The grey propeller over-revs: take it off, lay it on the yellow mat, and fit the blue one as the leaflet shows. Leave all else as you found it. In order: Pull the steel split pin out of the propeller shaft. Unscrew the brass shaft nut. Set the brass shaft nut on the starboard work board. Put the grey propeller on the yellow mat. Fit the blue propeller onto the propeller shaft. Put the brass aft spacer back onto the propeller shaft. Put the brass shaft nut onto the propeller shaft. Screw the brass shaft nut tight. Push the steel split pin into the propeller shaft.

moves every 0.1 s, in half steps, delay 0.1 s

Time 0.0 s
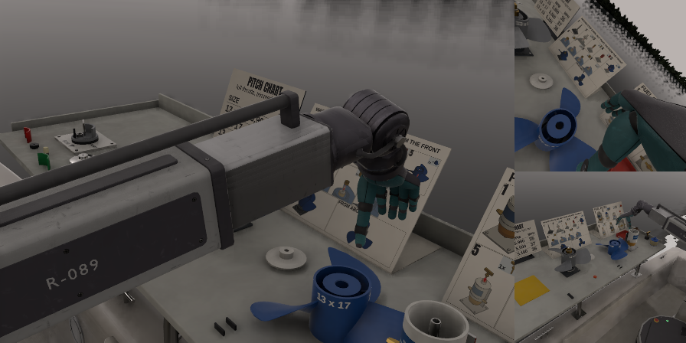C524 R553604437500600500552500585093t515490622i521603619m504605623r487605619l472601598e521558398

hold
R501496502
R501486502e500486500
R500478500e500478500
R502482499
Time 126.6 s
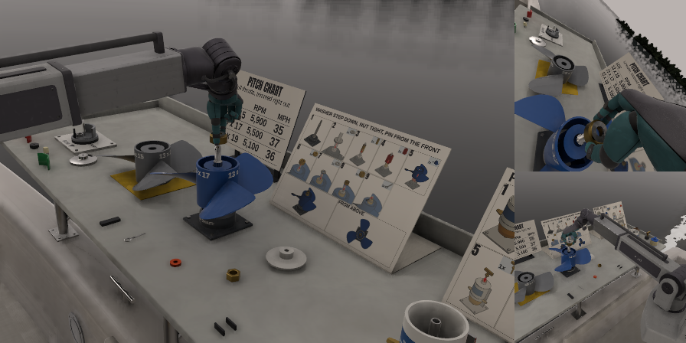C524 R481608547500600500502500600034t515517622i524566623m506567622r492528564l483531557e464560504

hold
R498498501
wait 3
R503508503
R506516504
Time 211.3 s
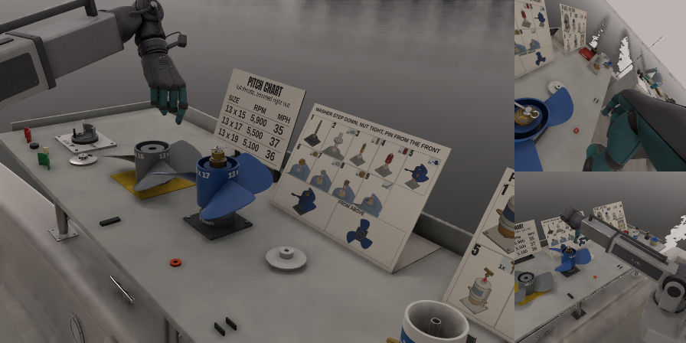C524 R456590525496600498556501417036t515510615i515586616m506536587r492531578l482532570e426546528

R490490489i500503503
Rt500499502
hold
hold
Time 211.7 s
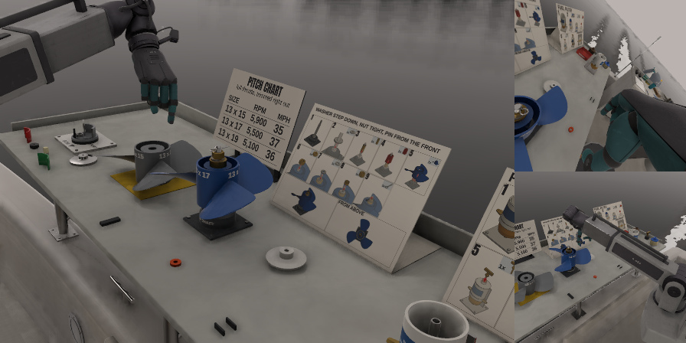C524 R453588522496600497557500418042t515506621i515590621m506536587r492531578l482532570e423544525

hold
hold
hold
hold
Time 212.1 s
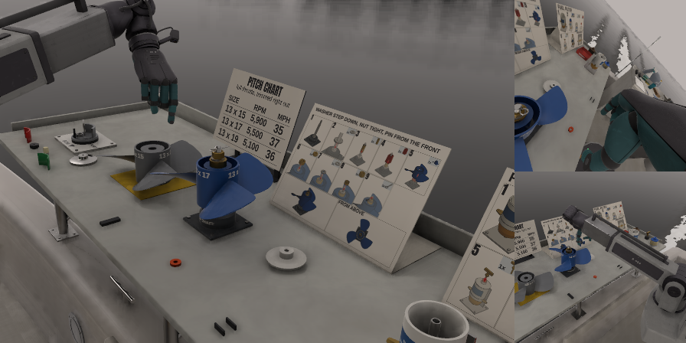C524 R453588522496600497556500417043t515505621i515590621m506536587r492531578l482532570e423544525

hold
hold
hold
hold
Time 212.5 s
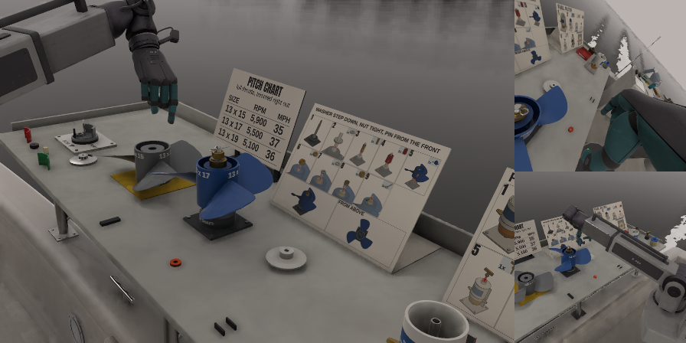C524 R453588522496600497556500417043t515505621i515590621m506536587r492531578l482532570e423544525

done
